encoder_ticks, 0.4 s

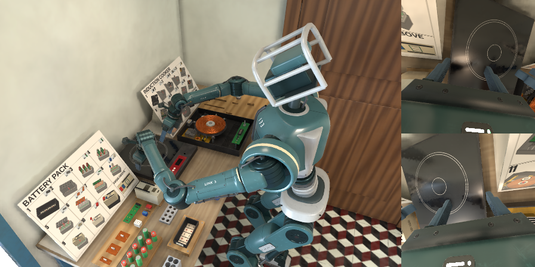R joints 76 22 -81 71 -110 67 47, 622 -73 880, 33 21 -92, 7 -98 -20, 80. L joints 66 26 -62 73 -118 75 38, 624 127 886, 33 -22 -92, -8 -98 20, 80. Torso joints 372. Base. Camera -57 912 1856, 34 -69 -64, -91 -41 -4
2914,2296,1127,2852,795,2811,2586,80,2800,2346,1339,2884,704,2907,2478,80,372,0,0,2048

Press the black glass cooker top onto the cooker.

2914,2297,1127,2852,795,2811,2585,80,2797,2348,1338,2886,702,2903,2479,80,372,0,0,2048
